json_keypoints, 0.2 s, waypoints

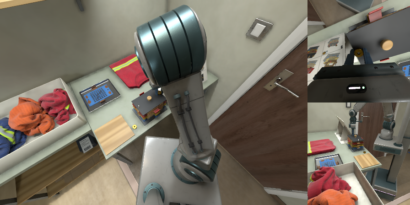R 433 166 135, 0 0 -100, -47 88 0, 27. Base. Head 6 57. Camera -7 157 703, 54 5 -84, 10 -100 0
{"arm": {"points": [433.2, 165.7, 255.0, 443.9, 145.3, 135.0, 422.1, 186.7, 135.1]}, "base": [0.0, 0.0, 0.000], "head": [0.099, 1.000]}

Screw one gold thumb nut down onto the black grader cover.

{"arm": {"points": [433.2, 165.8, 255.0, 437.7, 157.3, 135.0, 428.4, 175.0, 135.0]}}
